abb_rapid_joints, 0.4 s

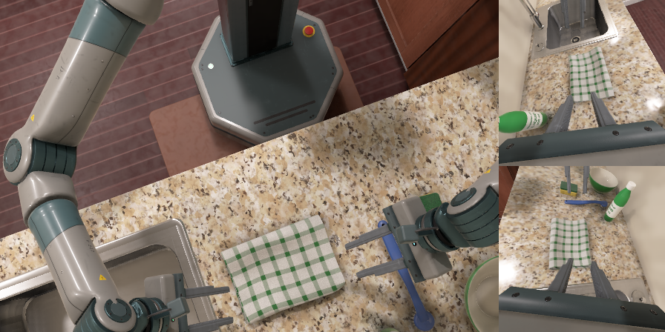R joints 48 53 -26 92 -89 90 -56, 654 -365 143, 23 54 -81, 97 -21 14, 44. L joints 80 19 -77 90 -94 65 -24, 661 -94 144, 11 -56 -82, -99 0 -14, 44. Torso joints 770. Camera 525 -261 1003, -12 4 -99, 35 94 0
T_ROB_R: MoveAbsJ [48.0,53.3,-26.1,91.8,-89.5,89.9,-55.5], vmax, fine, tool0;
T_ROB_R: g_MoveTo 43.8;
T_ROB_L: MoveAbsJ [79.9,19.3,-77.1,90.4,-93.9,65.3,-24.2], vmax, fine, tool0;
T_ROB_L: g_MoveTo 44.0;
Set_torso [769.8];

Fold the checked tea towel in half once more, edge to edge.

Stop;
